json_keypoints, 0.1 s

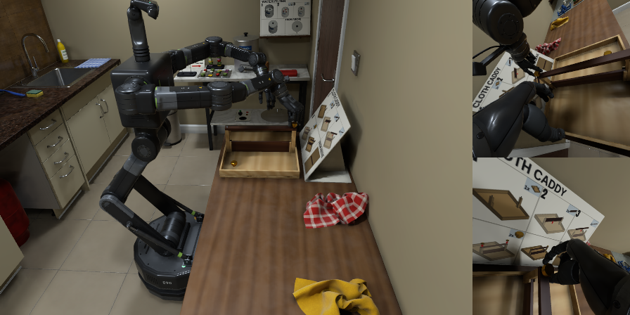R 635 57 164, 0 0 -100, 89 -45 0, 3, tips -1 34 125, 30 60 126, 7 45 68, -10 41 61, -22 41 55. L 499 215 189, 0 0 -100, -54 84 0, 69, tips 15 -5 125, 24 -89 125, 6 -89 125, -10 -41 66, -22 -39 60. Base. Camera 540 -1289 833, -11 84 -54, 99 11 -4
{"right": {"points": [635.1, 56.6, 284.2, 624.6, 62.1, 164.2, 645.2, 51.5, 164.2], "thumb": [-0.6, 34.2, 124.9], "index": [29.9, 59.8, 125.6], "middle": [6.7, 44.9, 68.3], "ring": [-9.6, 41.2, 61.3], "little": [-21.5, 40.7, 55.2]}, "left": {"points": [499.2, 215.6, 309.5, 474.6, 252.8, 189.4, 523.1, 177.9, 189.5], "thumb": [15.0, -4.8, 124.8], "index": [23.9, -89.1, 125.3], "middle": [6.1, -89.1, 125.4], "ring": [-9.8, -40.5, 65.9], "little": [-21.5, -39.1, 59.7]}, "base": [0.0, 0.0, 0.000]}

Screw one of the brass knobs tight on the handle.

{"right": {"points": [635.2, 56.7, 283.8, 625.9, 61.6, 163.8, 643.7, 52.5, 163.7], "thumb": [8.0, 39.6, 124.5], "index": [23.9, 53.8, 123.6], "middle": [6.7, 44.9, 68.4], "ring": [-9.6, 41.2, 62.3], "little": [-21.5, 39.7, 56.2]}, "left": {"points": [499.4, 215.7, 309.2, 474.8, 252.9, 189.3, 523.2, 178.0, 189.2], "thumb": [15.1, -5.2, 124.8], "index": [23.9, -88.8, 125.3], "middle": [6.0, -88.6, 125.4], "ring": [-9.8, -40.6, 65.4], "little": [-21.3, -39.6, 59.1]}}
